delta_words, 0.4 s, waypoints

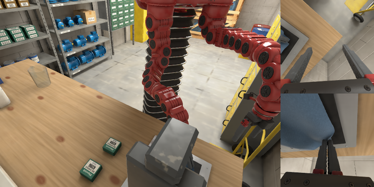R 244 656 325, 30 81 -51, 84 2 54, 2. L 444 505 370, 0 100 0, 98 0 22, 80. Camera 1583, 1 62 79, 100 -2 0

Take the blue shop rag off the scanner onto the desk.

R up 2 tipaway 0 open 1 L right 0
